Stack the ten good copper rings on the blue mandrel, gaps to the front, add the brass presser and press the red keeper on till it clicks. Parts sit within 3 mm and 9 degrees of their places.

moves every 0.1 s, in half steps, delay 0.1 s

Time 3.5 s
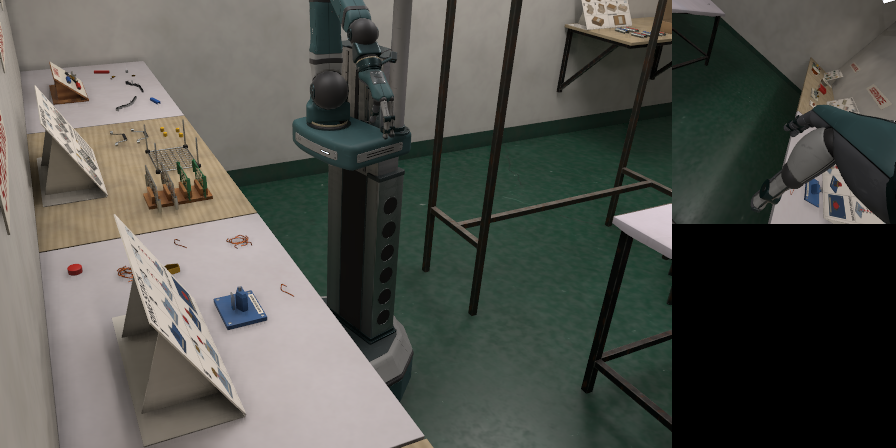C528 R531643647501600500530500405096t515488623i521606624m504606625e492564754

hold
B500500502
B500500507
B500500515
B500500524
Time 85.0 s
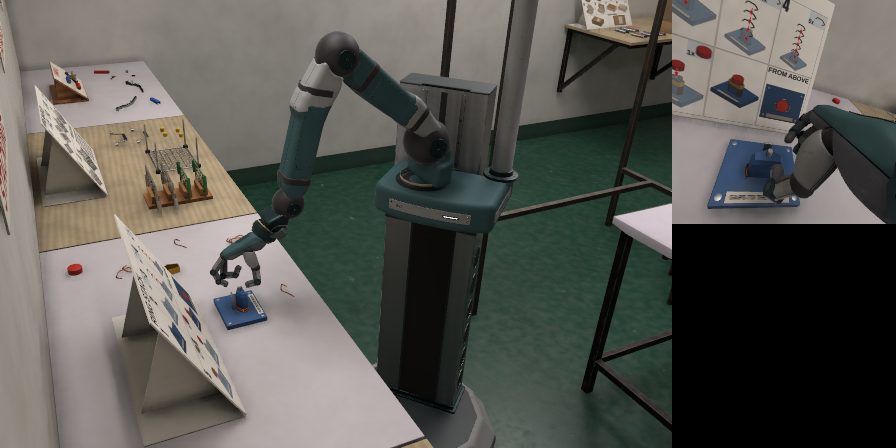C528 R445718571496593464400495499024t516519606i517571608m507544572e502589607

hold
Rt500501500
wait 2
R500492500
R500484500t500505500i500494500
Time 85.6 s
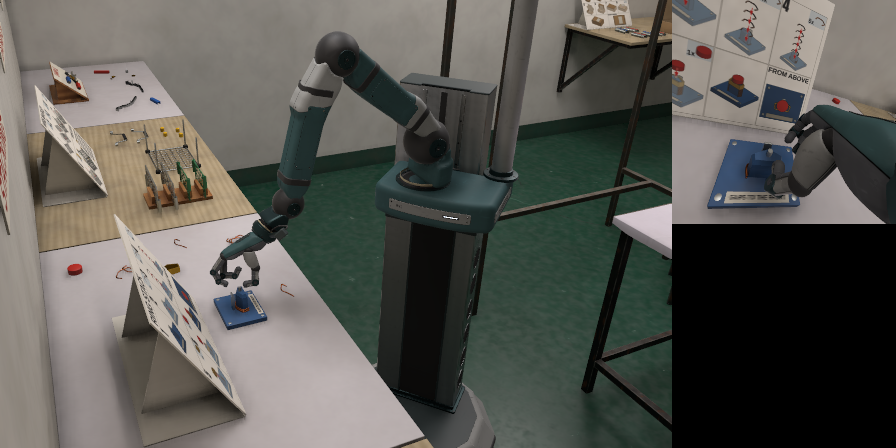C528 R445718571496593464400495499020t517523606i517571608m507543574e502589607

R500478500t500507500i500497499
R500476500t501506499i501494498m500500498
R497472502t501507500i501495500m499500500
R490468503500500503500t500506500i500496501
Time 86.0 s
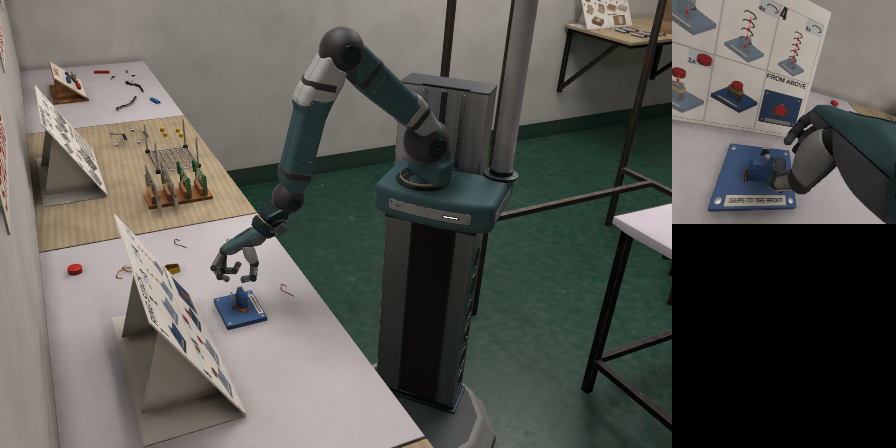C528 R445714571496593464400495499012t517528606i517567607m507543574e505586608

R473470511498500511500t500500501i500496501m500500501
R452474519497502520500t500499500i500497500
R429482529498504527500t500501500
R414490535500504533500t500501499
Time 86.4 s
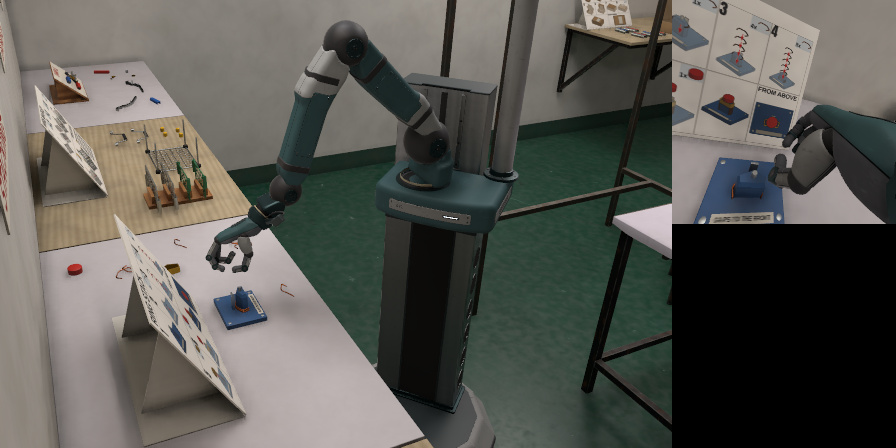C528 R439708573489592463401488500006t517531607i518562608m506543574e506584610

R405494540501504534500t501505497i501494497m500500498
R403498541504504532500t500501500i500499500m500500501
R400504540508504521500t500502499i500498499m499500500
R399510542512504513500t500498502i500502502m500500501
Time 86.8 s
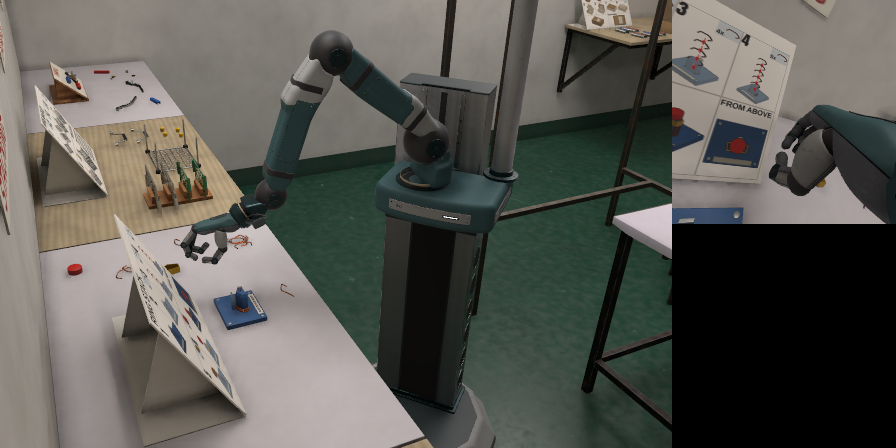C528 R420706581468588465406466502001t518535605i519558606m506543573e498590613

R399516542514504505500t500499501
R399520542516504501500i500501501
R399524542516502495500
R401528542518502487500
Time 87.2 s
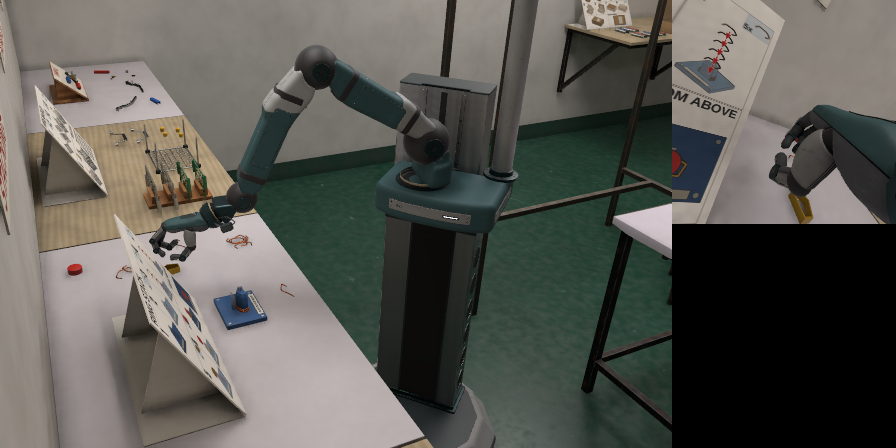C528 R398709589463589474408462501003t518534606i519559608m506543574e490599617

R406534538518500477500
R411536538518500471500
R415538534516498468500
R419538532516498468500
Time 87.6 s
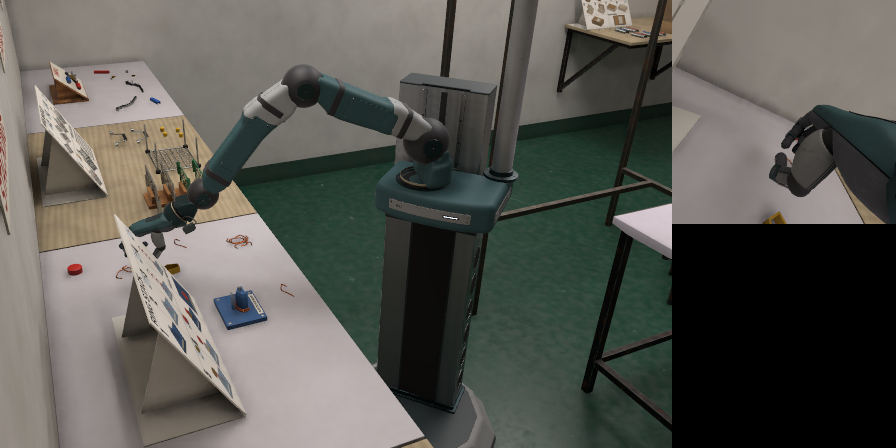C528 R379716597476596485403476497003t518534606i518559608m506543574e482612620

R431538527513496470500
R444538522510496477500
R466536515505498486500
R484532509502500493500
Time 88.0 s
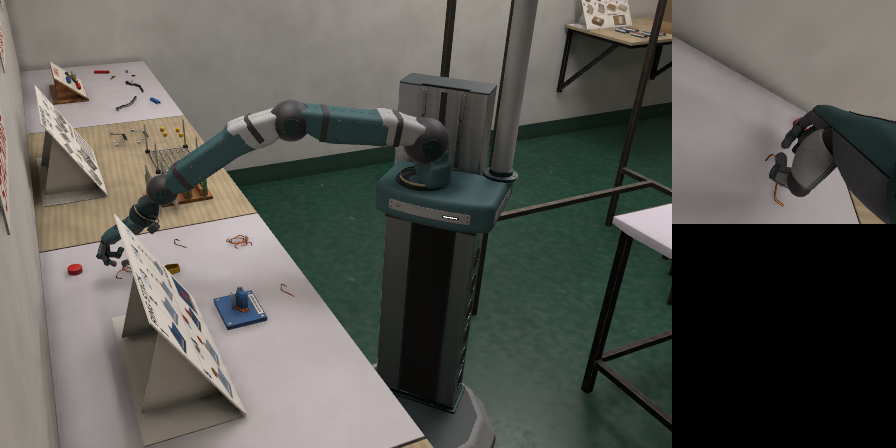C528 R366724602497600494400497494003t518534606i518559608m506543574e475635622

R494520505
hold
hold
hold
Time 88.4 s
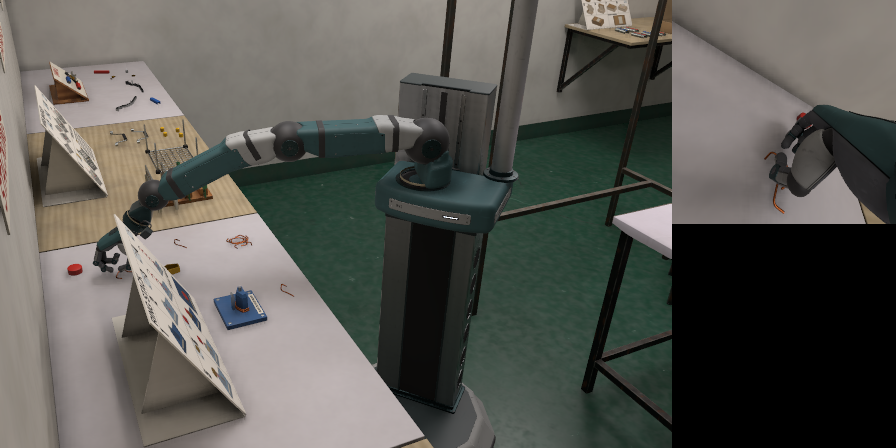C528 R364729604501600495400500494003t518534606i518559608m506543574e474645622

hold
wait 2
R502512499
R500522497
R499524498
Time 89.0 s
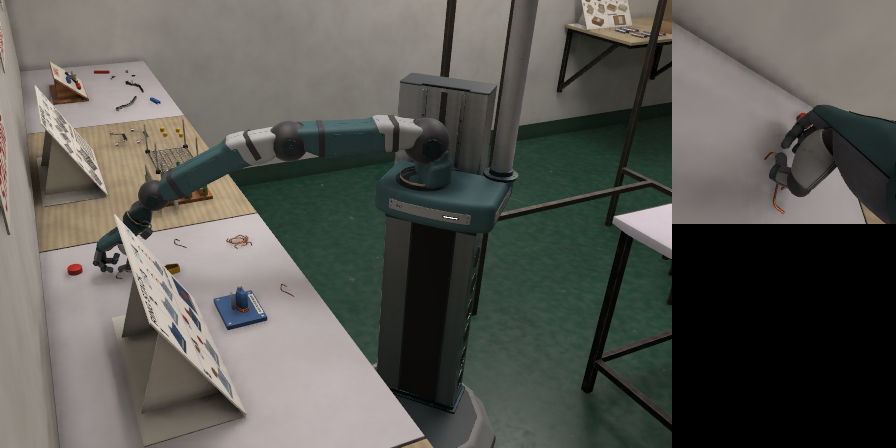C528 R364730604500600495400500494003t518534606i518559608m506543574e474645622

R500516500
R500508500
hold
hold
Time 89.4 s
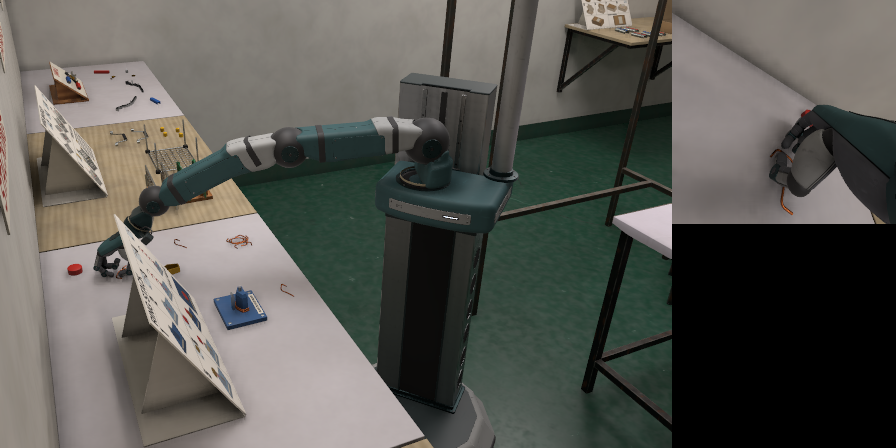C528 R363733604500600495400500494002t518534606i519559607m506543574e474649622

Rt500505500i500496500
hold
Ri500496500
R503506500i500496501
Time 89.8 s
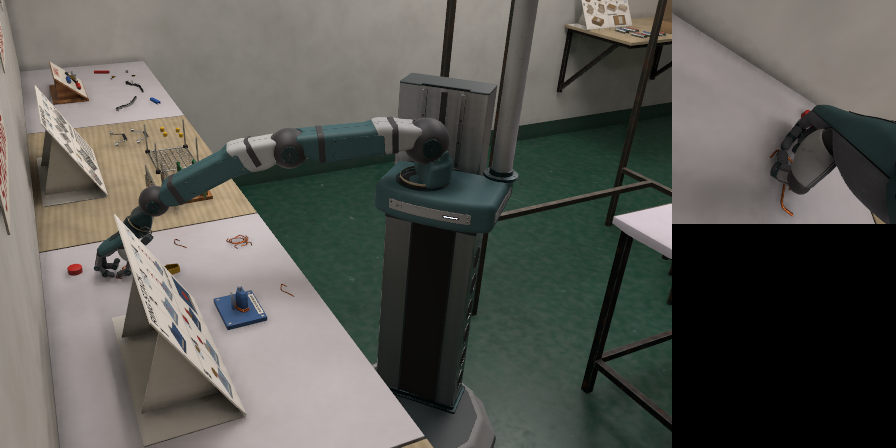C528 R363733603500600495400500494000t518538606i519556607m506543574e474649622

hold
Rt500501500i501496500
Rt500503500
Rt500504500i500498500
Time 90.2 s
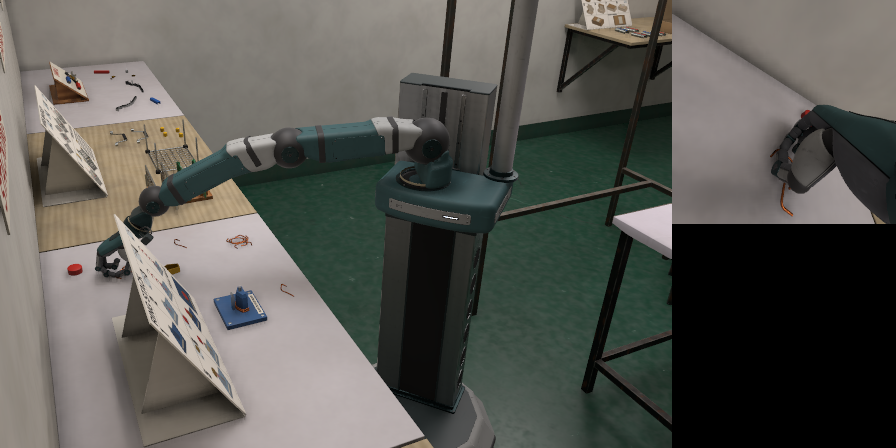C528 R363733604500600495400499494000t518539606i519553607m507543574e474649622

Rt500504498i500496498m500500499
Rt501509494i502491494m500500497
Rt502513491i503487491
Rm500500497
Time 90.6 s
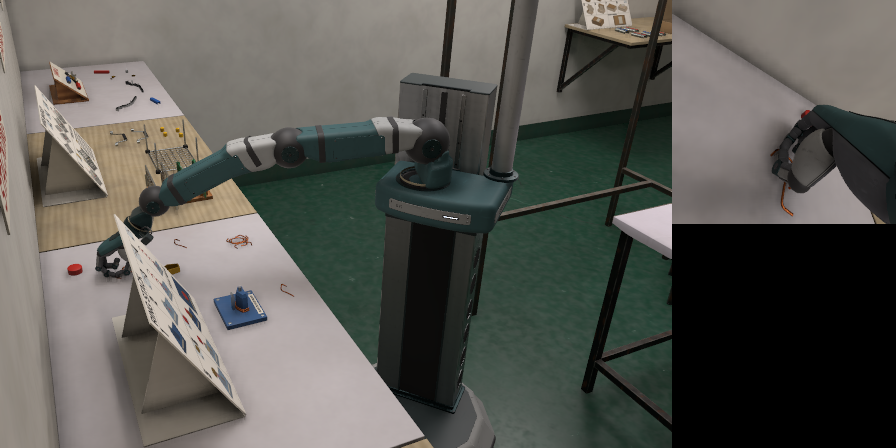C528 R363733603500600495400499494000t518540606i519553607m507543572e474649622

Rt502514491i503486491m500500497
Rt502513492i503487492m500500497
R501500502t502512492i503488492m500500497
R503492500t501511493i502488493m500500497
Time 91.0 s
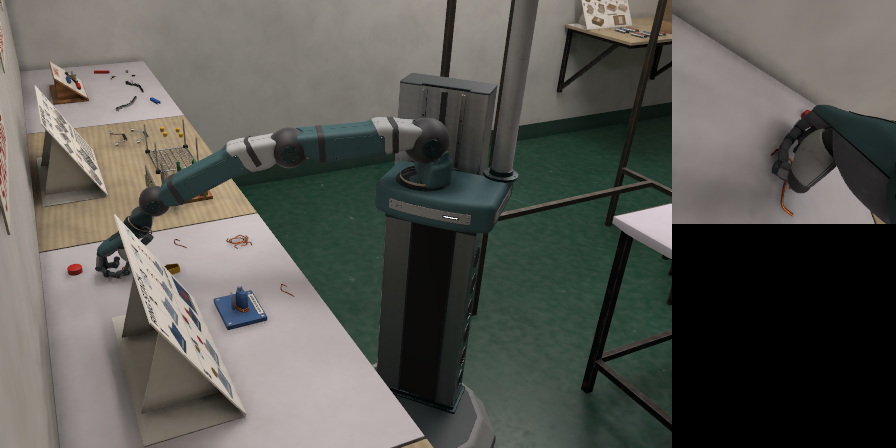C528 R363733603500600495400499494000t518540606i519553608m507543568e474649622

R503480500i502489493m500500497
R504468499501498502500m500500497
R518464497503494508500t501510494
R534464492505490514500m500501498
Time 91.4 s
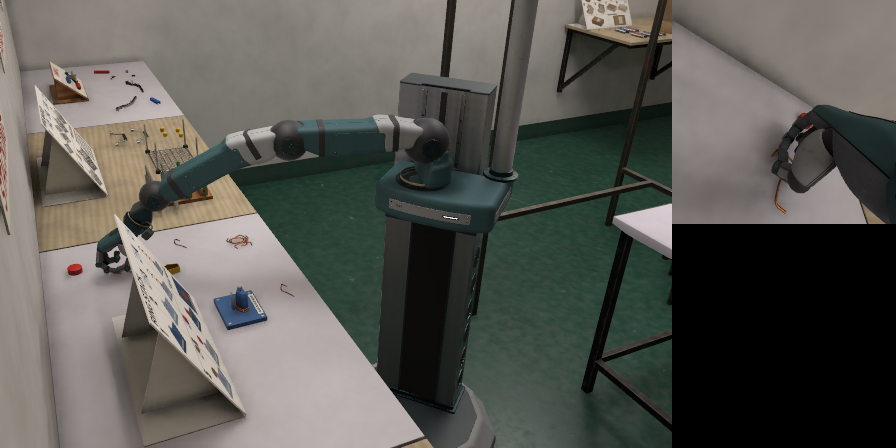C528 R364728603499600496400499493000t518540606i520552608m507543565e474644622

R553468487506486518500i501490493
R568474484510482523500
R583480480512478523500
R593488477516476518500
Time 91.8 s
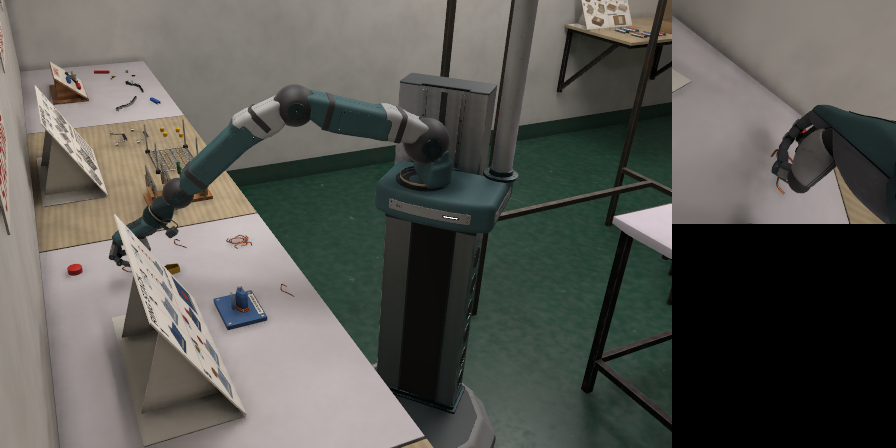C528 R375722601484599500403485481000t518540606i520552608m507544563e478622621

R601496474519474508500
R602504476520474500500
R590512477522476489500
R577516479520478480500
